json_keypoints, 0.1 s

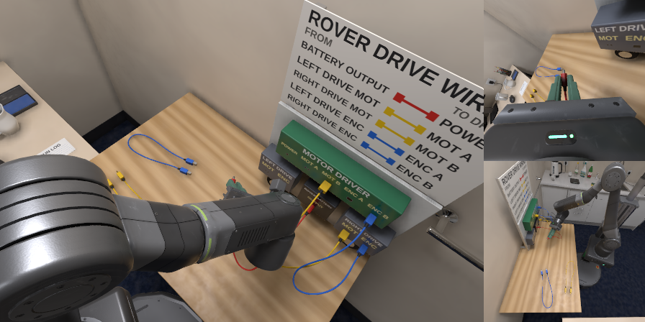R 219 -472 194, 84 -14 -53, -46 -71 -53, 12. Camera -67 -296 843, 45 -30 -84, -47 -88 6
{"arm": {"points": [118.6, -455.1, 258.0, 226.1, -460.5, 202.6, 211.6, -483.0, 185.7]}}

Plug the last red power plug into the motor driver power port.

{"arm": {"points": [104.1, -467.7, 284.1, 206.1, -498.6, 228.0, 194.0, -508.4, 215.1]}}
